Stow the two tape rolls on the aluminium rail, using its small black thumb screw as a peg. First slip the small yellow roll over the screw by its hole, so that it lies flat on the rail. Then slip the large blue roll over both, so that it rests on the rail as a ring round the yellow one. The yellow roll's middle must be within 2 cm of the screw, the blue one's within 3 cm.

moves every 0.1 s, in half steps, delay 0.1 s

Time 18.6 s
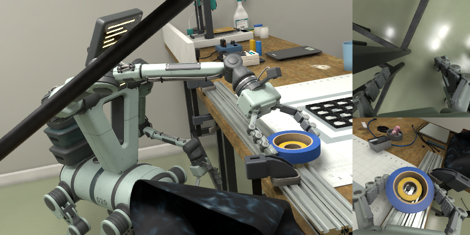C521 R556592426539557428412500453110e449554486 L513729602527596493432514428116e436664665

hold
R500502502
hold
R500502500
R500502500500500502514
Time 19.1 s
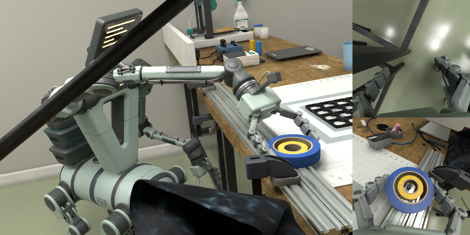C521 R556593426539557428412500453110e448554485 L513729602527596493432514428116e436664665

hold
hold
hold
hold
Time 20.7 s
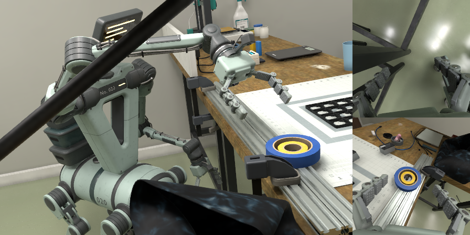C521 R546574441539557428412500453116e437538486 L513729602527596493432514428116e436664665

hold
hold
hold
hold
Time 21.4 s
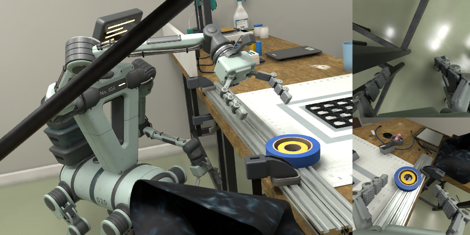C521 R546574441539557428412500453116e437538486 L513729602527596493432514428116e436664665

done
